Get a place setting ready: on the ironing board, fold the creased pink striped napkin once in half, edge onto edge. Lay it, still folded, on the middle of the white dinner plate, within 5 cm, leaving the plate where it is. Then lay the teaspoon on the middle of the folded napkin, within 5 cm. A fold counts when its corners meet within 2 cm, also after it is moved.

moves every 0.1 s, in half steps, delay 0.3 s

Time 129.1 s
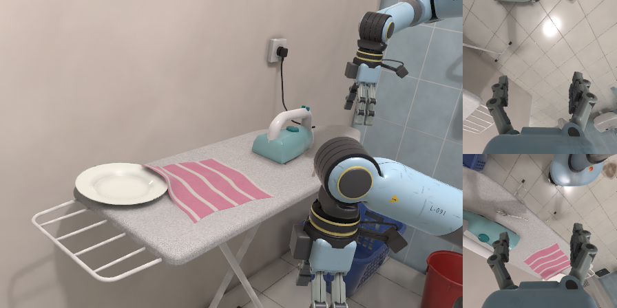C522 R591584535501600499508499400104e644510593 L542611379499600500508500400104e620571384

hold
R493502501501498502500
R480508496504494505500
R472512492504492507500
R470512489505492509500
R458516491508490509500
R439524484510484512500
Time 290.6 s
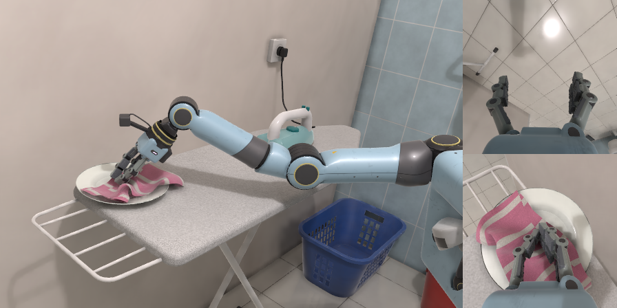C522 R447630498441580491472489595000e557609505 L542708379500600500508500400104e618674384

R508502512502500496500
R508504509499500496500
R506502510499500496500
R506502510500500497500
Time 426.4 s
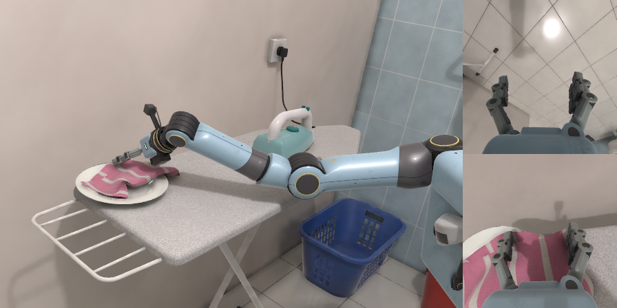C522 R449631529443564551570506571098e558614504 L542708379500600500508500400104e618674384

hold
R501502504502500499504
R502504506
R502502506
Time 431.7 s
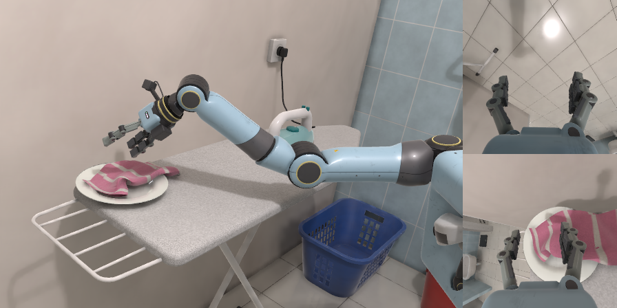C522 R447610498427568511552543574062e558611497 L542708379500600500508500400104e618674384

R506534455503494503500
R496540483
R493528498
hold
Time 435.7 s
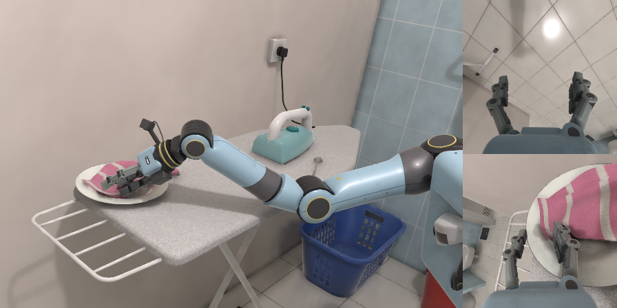C522 R447627482423564507544544579050e562623490 L542708379500600500508500400104e618674384

R499496493
R499494496
R499494493
R499494493
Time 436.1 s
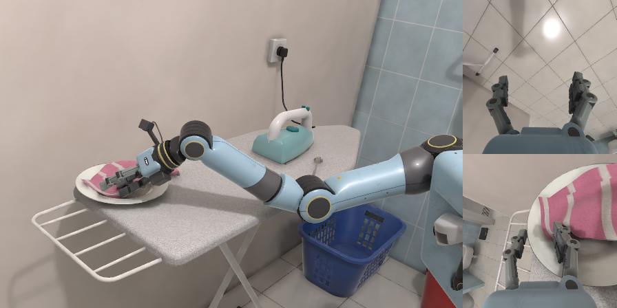C522 R447626481423563508544543579050e562622489 L542708379500600500508500400104e618674384

R499494493
R498494494
R498494494
R498494494
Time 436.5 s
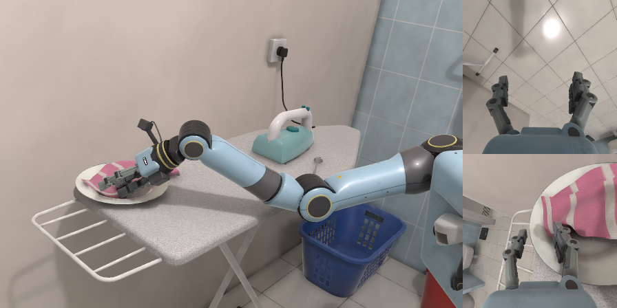C522 R447626479423563508544543579050e562621488 L542708379500600500508500400104e618674384

R499496493
R499496493
R499496493
hold
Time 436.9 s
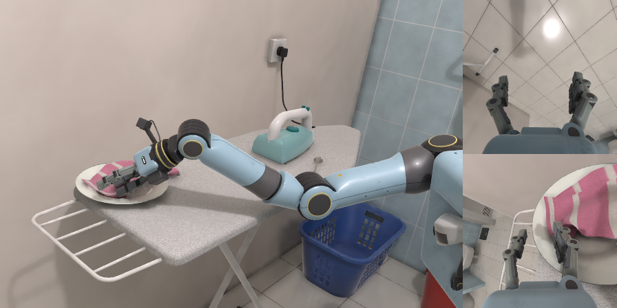C522 R446625478423563508544543579050e562619488 L542708379500600500508500400104e618674384

hold
hold
R502482506
R506468513
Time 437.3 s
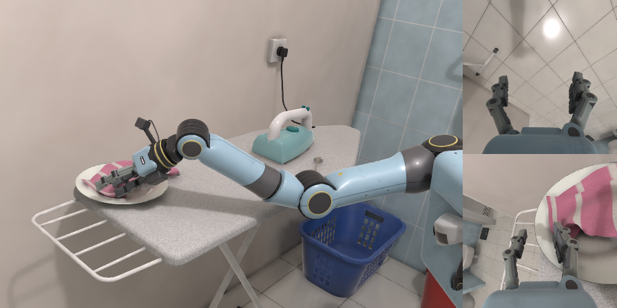C522 R446624477423563508544543579050e561618487 L542708379500600500508500400104e618674384

R508476522
R511504525
R506528519
R502530509
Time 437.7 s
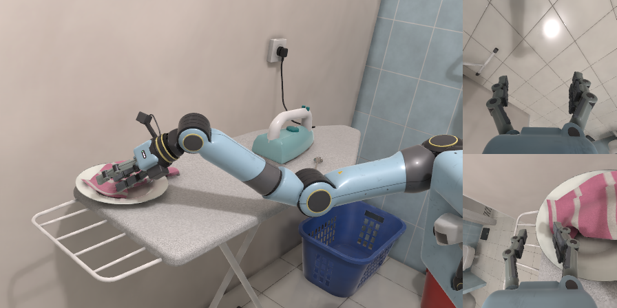C522 R447621480423563508544543579050e561618488 L542708379500600501508500400104e618674384

R501520502
hold
hold
hold
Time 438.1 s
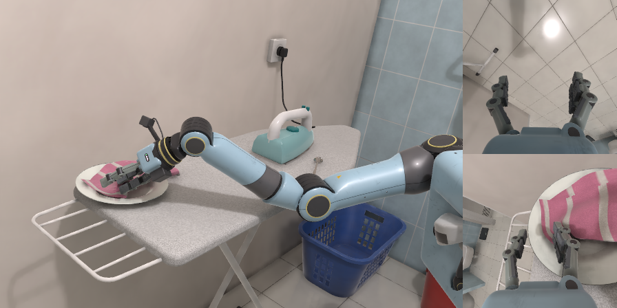C522 R447625482423563508544543579050e562622490 L542708379500600500508500400104e618674384

R502502499
R502504499497498500500
R502506499
hold
R500502500
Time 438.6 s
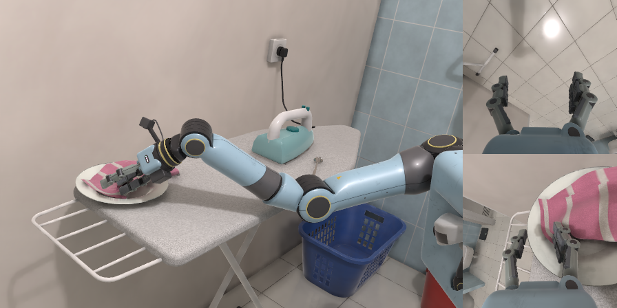C522 R447626481423563508543543579050e562623490 L542708379500600500508500400104e618674384

hold
hold
R500502497503502500500
R499502496
R499502493
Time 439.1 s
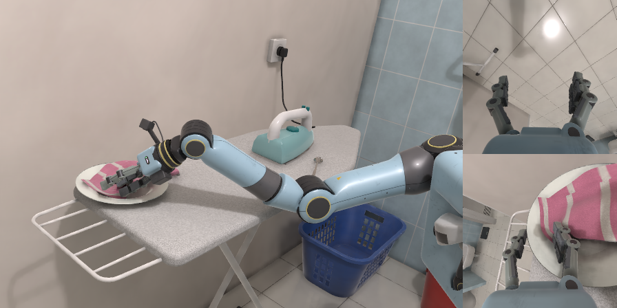C522 R447626482423563507543544579050e562623490 L542708379500600500508500400104e618674384

R498502494
R498502494
R498502494
R498502494
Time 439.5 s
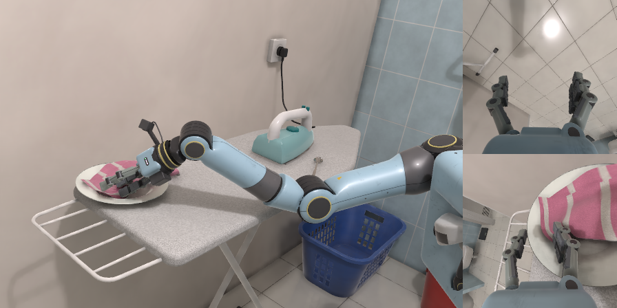C522 R447626481423563508544543579050e562622489 L542708379500600500508500400104e618674384

R498502494
hold
hold
hold
